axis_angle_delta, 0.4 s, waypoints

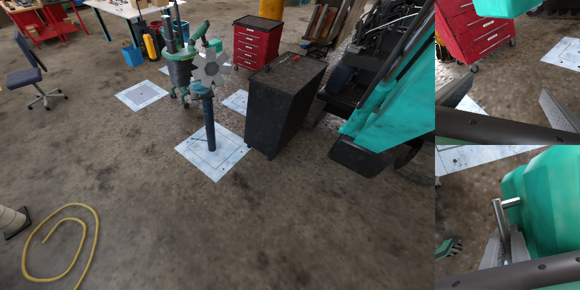R 477 15 464, 29 2 -96, 96 1 29, 11. L 296 295 380, 75 -52 -40, -66 -64 -40, 110. Base. Camera -1379 -2467 1703, 40 51 -76, 76 -65 -4

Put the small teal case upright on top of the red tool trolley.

right position: 1.5 -7.7 14.5; rotation: -0.03 -0.99 -0.14 3.5; gripper: 0.0
left position: -0.1 0.0 0.0; rotation: 0.87 -0.48 0.13 0.2
base: 0.0 0.0 0.0
